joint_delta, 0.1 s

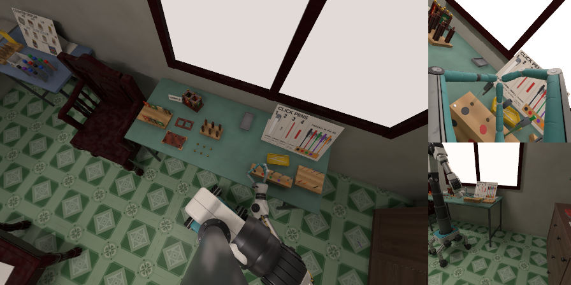R joints -2 39 -62 109 81 32 19, 440 4 912, 83 56 -3, 56 -81 18, 10, tips 0 -12 168, 10 6 167, -10 6 168. Torso joints 540. Base. Head 39 69. Camera 15 28 2038, 28 23 -93, 63 -78 0

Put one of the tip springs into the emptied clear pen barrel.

R502500496493491505512501t500500500i500500500m500500500 B500500500
